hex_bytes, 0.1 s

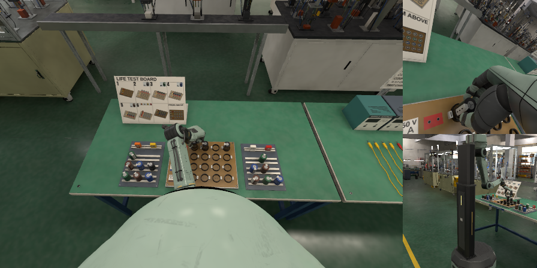R -41 843 533, 0 100 0, 71 0 70, 26, tips 19 32 149, 31 77 150, 8 77 150, -14 52 68. Base. Head 0 55. Camera 928, 0 82 57, 100 0 0

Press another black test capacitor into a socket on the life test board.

800800800800800800E73800800800800800800800800800800800800800800800800800
